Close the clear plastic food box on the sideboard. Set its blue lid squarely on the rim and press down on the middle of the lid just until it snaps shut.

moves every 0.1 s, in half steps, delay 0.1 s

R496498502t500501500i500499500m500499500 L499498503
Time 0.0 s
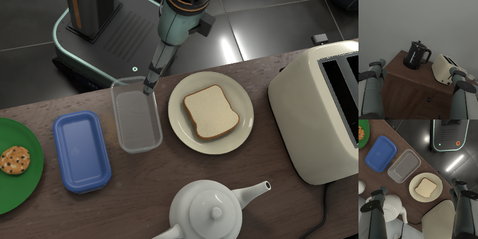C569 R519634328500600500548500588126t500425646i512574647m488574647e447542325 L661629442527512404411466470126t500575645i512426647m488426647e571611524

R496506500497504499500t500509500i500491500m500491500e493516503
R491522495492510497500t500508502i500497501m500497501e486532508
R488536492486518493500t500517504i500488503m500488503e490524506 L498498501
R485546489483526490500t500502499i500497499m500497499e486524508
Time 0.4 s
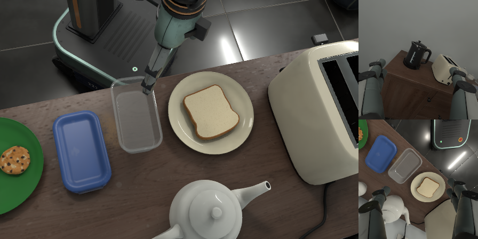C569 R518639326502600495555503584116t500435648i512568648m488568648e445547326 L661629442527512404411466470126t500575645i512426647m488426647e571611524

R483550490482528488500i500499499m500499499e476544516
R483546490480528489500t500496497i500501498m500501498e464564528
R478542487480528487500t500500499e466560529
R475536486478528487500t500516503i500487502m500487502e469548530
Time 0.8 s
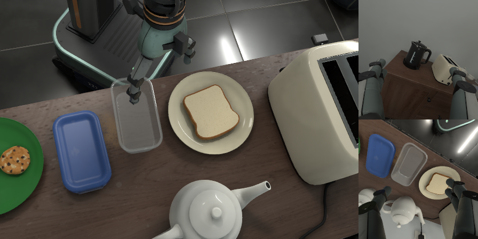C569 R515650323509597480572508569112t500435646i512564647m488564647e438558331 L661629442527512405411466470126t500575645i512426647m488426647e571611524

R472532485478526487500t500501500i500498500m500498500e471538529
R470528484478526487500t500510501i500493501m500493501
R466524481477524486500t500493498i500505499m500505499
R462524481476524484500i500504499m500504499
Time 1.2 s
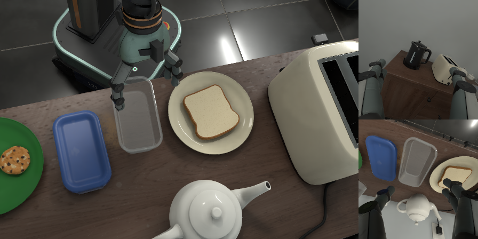C569 R509657318512592462585510552098t500443647i512558648m488558648e432564336 L661629442527512404411466470126t500575645i512426647m488426647e571611524

R458522481476524484500
R454520482477522481500
R447520481478520479500
R435524479478522479500
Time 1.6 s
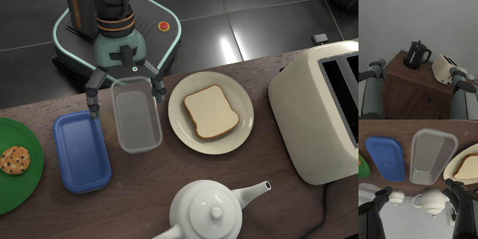C569 R499662313517581444594504535109t500437646i512562647m488562647e426566342 L661629442527512404411466470126t500575645i512426647m488426647e571611524

R423528481479520480500
R410530485481518480500
R417526493485512484500
R432520497489508489500
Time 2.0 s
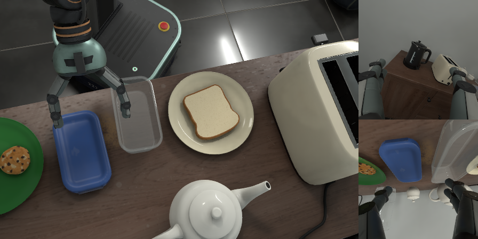C569 R481668309519571432597495522109t500437646i512563647m488563647e418567352 L661629442527512404411466470126t500575645i512426647m488426647e571611524

R461510499495504493500
R485504500
hold
hold
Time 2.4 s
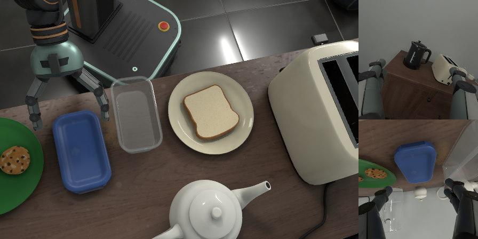C569 R476670309520569430598492521109t500437646i512563647m488563647e416567354 L661629442527512404411466470126t500575645i512426647m488426647e571611524

hold
hold
hold
R498496501
hold
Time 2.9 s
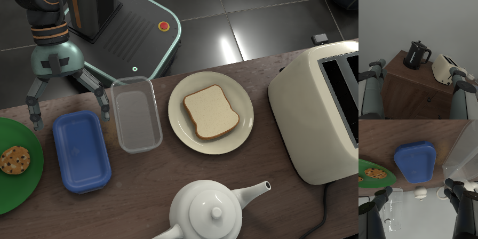C569 R476670309520569430598492521109t500437646i512563647m488563647e416567353 L661629442527512404411466470126t500575645i512426647m488426647e571611524

hold
R498500501497500499500
R500508494
R504518483
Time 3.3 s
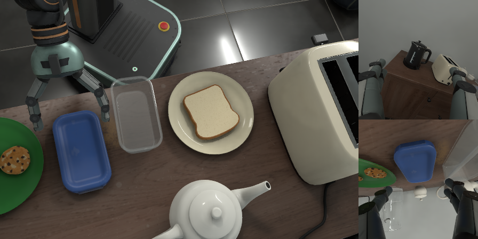C569 R476671308521568429597492521109t500437646i512563647m488563647e415569355 L661629442527512404411466470126t500575645i512426647m488426647e571611524

R508532471
R511542463497500499500
R509540468
R506532478
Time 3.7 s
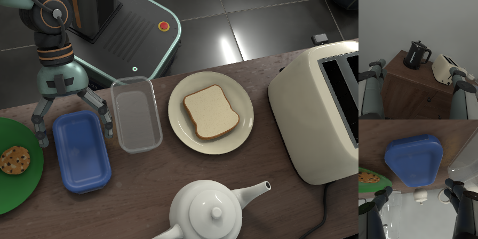C569 R478679301521567429597492521109t500437646i512563647m488563647e417581364 L661629442527512405411466470126t500575645i512426647m488426647e571611524

R503526486
R501524491t500502500i500498500m500498500
R500522494t500507501i500497501m500497501
R500518496t500502500i500498500m500498500
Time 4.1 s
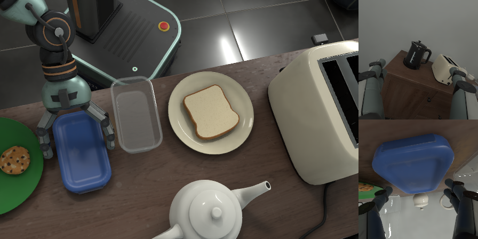C569 R479685298521567429597492521105t500439646i512561647m488561647e420588368 L661629442527512405411466470126t500575645i512426647m488426647e571611524

R500510500t500506501i500496501m500496501
Rt500512501i500491501m500491501
Rt500520500i500486501m500486501
Rt500499500i500500499m500500499
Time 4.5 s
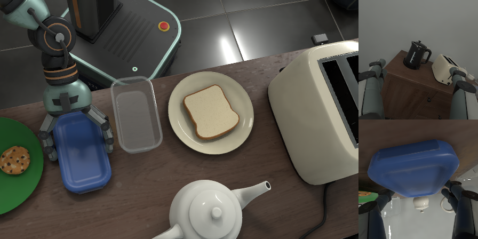C569 R479687298521567429597492521090t500448647i512557648m488553648e420590369 L661629442527512405411466470126t500575645i512426647m488426647e571611524

Rt500510500i500487501m500493500
Rt500525498i500474500m500484500
Rt500534496i500469500m500477500
R498496501t500530497i500473500m500481500
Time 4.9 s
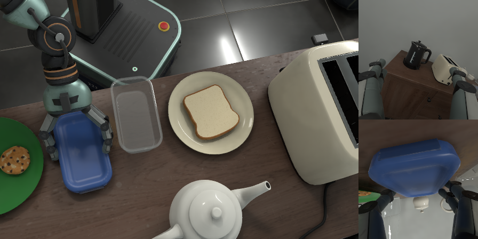C569 R479687298521567429597492521088t500449647i512556647m488551648e420590369 L661629442527512404411466470126t500575645i512426647m488426647e571611524

R498486501t500529496i500471498m500480498
R498472501t500524497i500477499m500483498
R498456501501502502500t500520498i500480500m500487499
R500446500503506501500t500515499i500484500m500491499
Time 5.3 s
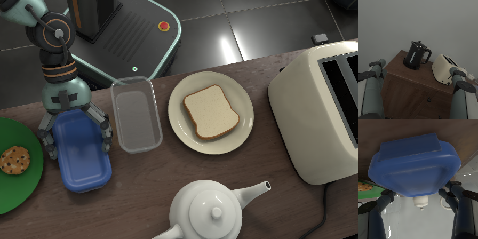C569 R479681298520567429598492520088t500448646i512556647m488551647e419584364 L661629442527512404411466470126t500575645i512426647m488426647e571611524

R501440502505510502500t500510500i500488500m500495500
R501438502507510501500t500507500i500491500m500498500
R506446504507508501500t500503500i500494500m500501500
R515462509t500502500i500495501m500502500
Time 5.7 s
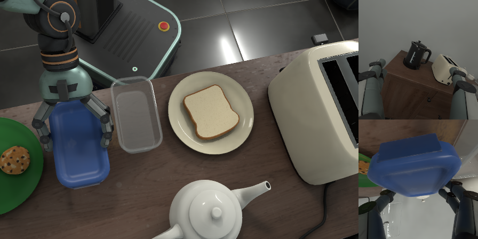C569 R480669298515571431599493514090t500447646i512557646m488551647e422565346 L661629442527512404411466470126t500575645i512426647m488426647e571611524

R513478512t500501500m500503500
R506488509t500500501i500496501m500502500
Rt500501501i500494501
Rt500505501i500493501m500497500
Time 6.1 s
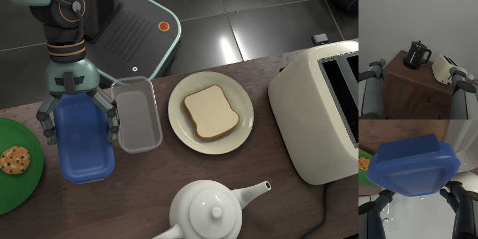C569 R482666300514571431599493513093t500445646i512556647m488553647e424562342 L661629442527512404411466470126t500575645i512426647m488426647e571611524

Rt500510500i500491500m500494500
R506498504t500515499i500488500m500491500
R517498510501500497500
R531500522502500495500t500511500m500494500
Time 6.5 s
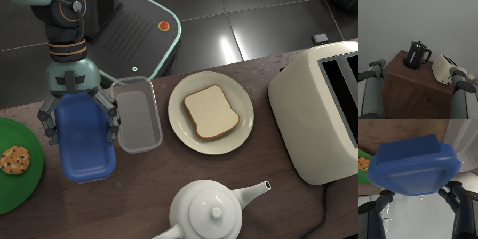C569 R484666300515571431599492513089t500447646i512556646m488550647e423564344 L661629442527512405411466470126t500575645i512426647m488426647e571611524

R548500532502502495500t500507500i500490501m500497500
R560498541503502492500t500505500i500492501m500499500
R567500544505500491500t500504500i500494501
R564502541505500491500t500503501m500501500
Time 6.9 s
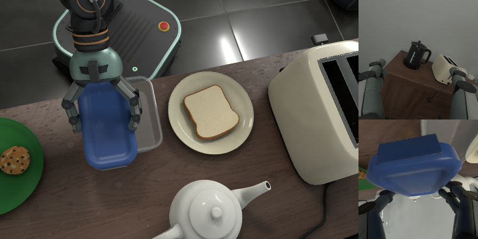C569 R496667308517573433598487511090t500446645i512557646m488550647e420581358 L661629442527512404411466470126t500575645i512426647m488426647e571611524

R555500534505500491500t500502501i500495501m500502500
R538504524t500502500
R518512512501500497500t500502500i500496500
R505516507t500504500i500494500m500499500
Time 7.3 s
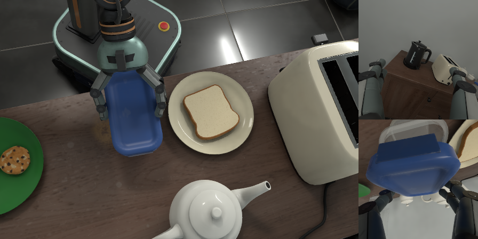C569 R505668314520573435598483511092t500445646i512556647m488552647e423593369 L661629442527512404411466470126t500575645i512426647m488426647e571611524

R499516503t500507500i500493500m500497500
R499512503
R499508503t500506500m500499500
R499504503t500504500i500494501m500501500
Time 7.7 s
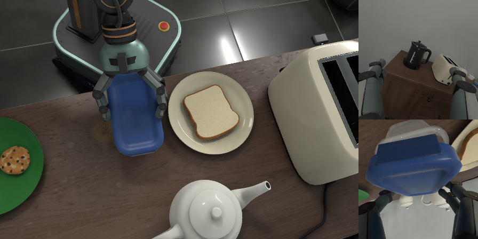C569 R505671314520573435598483511090t500446645i512556646m488550647e424596372 L661629442527512405411466470126t500575645i512426647m488426647e571611524

R502500506t500502501i500495501
R503498507m500502500
R503498507t500502500
R501500508498500501500
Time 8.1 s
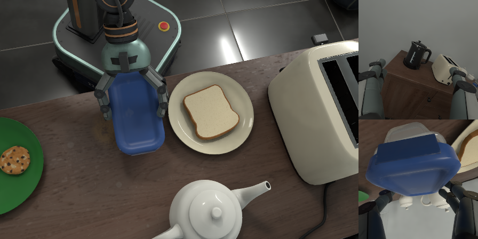C569 R506672315520573435598483511091t500445646i512556647m488552647e424597374 L661629442527512404411466470126t500575645i512426647m488426647e571611524

R500504506495500504500t500505500i500494501m500499500
R502508506492500507500t500506501m500498500
R502508506490500508500i500493501
R502508506490500506500t500506500
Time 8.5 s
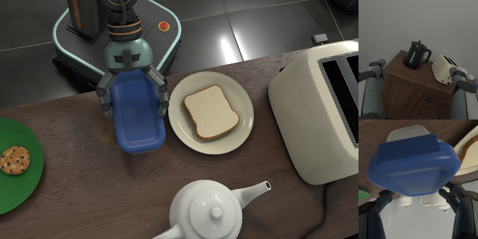C569 R507673316517571431599488512090t500446646i512556647m488551647e427602381 L661629442527512405411466470126t500575645i512426647m488426647e571611524

R500508504491500506500
R502504504493500505500t500505500
hold
R498500501t500504500i500494500
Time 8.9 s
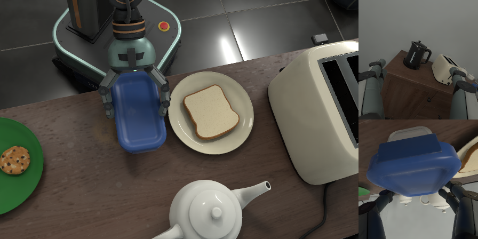C569 R507675317514568428599492512090t500446646i512557647m488550647e430606386 L661629442527512404411466470126t500575645i512426647m488426647e571611524

Rt500503500m500501500
Rt500502500i500495500
Rm500502500
Rt500502501i500496501m500501500
Rt500501500i500499500
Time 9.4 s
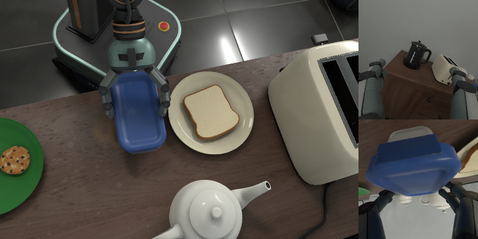C569 R507675317515568428599492512091t500446645i512556646m488551647e430606386 L661629442527512404411466470126t500575645i512426647m488426647e571611524

Rt500499500i500501500
Rt500498500i500502500m500501500
Rt500497500i500503500m500503500
Rt500496500i500504500m500505500
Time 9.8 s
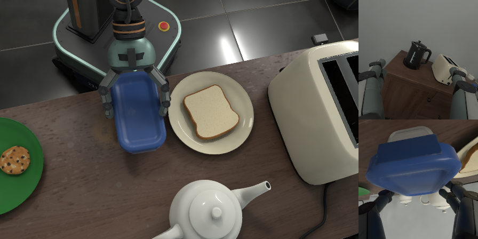C569 R507675317515568428599492512094t500444646i512558646m488552647e430606386 L661629442527512404411466470126t500575645i512426647m488426647e571611524

Rt500493500i500506500m500510500
Ri500503500
hold
hold
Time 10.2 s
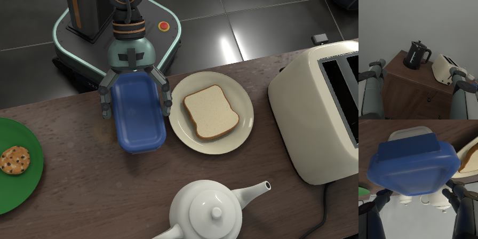C569 R507675317515568428599492512107t500437646i512563647m488561647e430606386 L661629442527512404411466470126t500575645i512426647m488426647e571611524

hold
hold
R498496501
R498484501
R494470500
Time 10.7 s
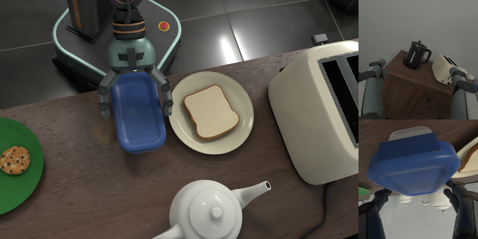C569 R507674317515568428599492512109t500437646i512563647m488562647e429605385 L661629442527512404411466470126t500575645i512426647m488426647e571611524

R471472497
R445480492
R435492490
R440498490
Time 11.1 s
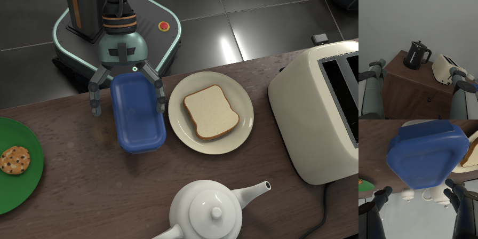C569 R499669315515568428599492512109t500437646i512563647m488562647e420593375 L661629442527512404411466470126t500575645i512426647m488426647e571611524

R460506492
R480514497
R492514501
R498508501
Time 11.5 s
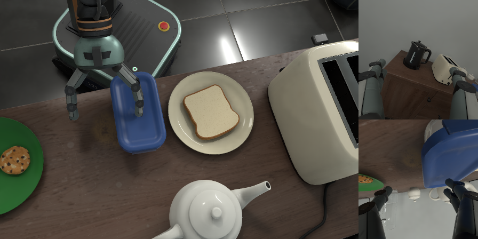C569 R492671314515568428599492512109t500436646i512563647m488562647e418590373 L661629442527512405411466470126t500575645i512426647m488426647e571611524

R498504501
R498504501
R496504502
R496504502
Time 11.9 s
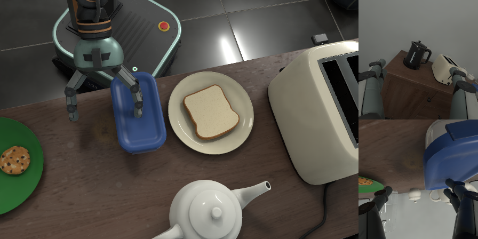C569 R492672314515568428599491512109t500436646i512563646m488562647e418590374 L661629442527512404411466470126t500575645i512426647m488426647e571611524

hold
R498504501i500499501
L498498501
Ri500499501
R497502499
R497486499i500499500
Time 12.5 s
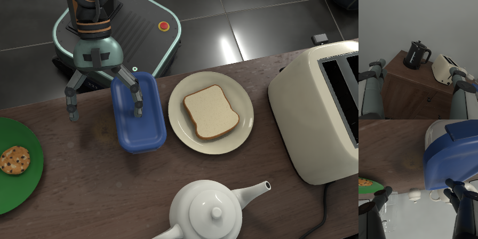C569 R492672314516568428599490512109t500436645i512563647m488562647e418590374 L661629442527512404411466470126t500575645i512426647m488426647e571611524

R497466503t500496500i500502500m500504499
R503450524504498505500t500491501i500511500m500512500
R510442550508498503500t500491501
R513438568510500503500t500493500m500507500
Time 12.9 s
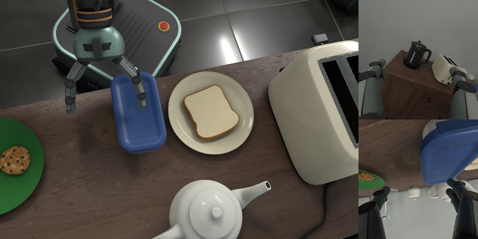C569 R493663319515570431599492513126t500428646i512572647m488573647e416582367 L661629442527512405411466470126t500575645i512426647m488426647e571611524

R513442575510500504500
R512452562510498503500
R508468540507498501500
R502482521
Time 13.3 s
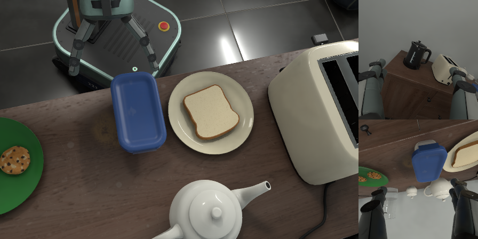C569 R495653333514575436599493513126t500425646i512574647m488574647e414579366 L661629442527512404411466470126t500575645i512426647m488426647e571611524

R500494506
hold
hold
hold
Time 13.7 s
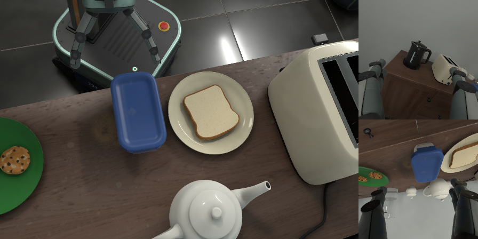C569 R496652333514576436599493513126t500425646i512574647m488574647e414579367 L661629442527512404411466470126t500575645i512426647m488426647e571611524

hold
hold
hold
hold
